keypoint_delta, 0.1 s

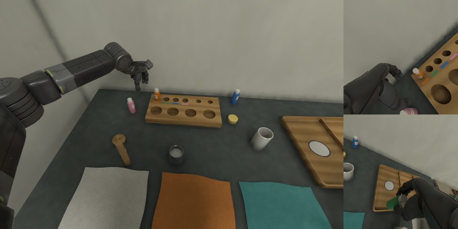R 543 357 183, 0 100 1, 48 0 88, 22, tips 16 27 124, 24 65 125, 6 63 125, -10 43 56, -22 42 51. L -142 449 590, 0 100 0, -25 0 -97, 58, tips 15 -11 125, 24 -83 126, 7 -83 125, -10 -41 66, -21 -39 60. Base. Head 6 46. Camera 590, 0 74 67, 100 0 0

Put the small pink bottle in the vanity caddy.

R501500500506500512493500487t502520494i498488496m500492497r500500500l501499501 L466507482499499494501500503t500500500i500500500m500500500r500500500l500500500 B500500500
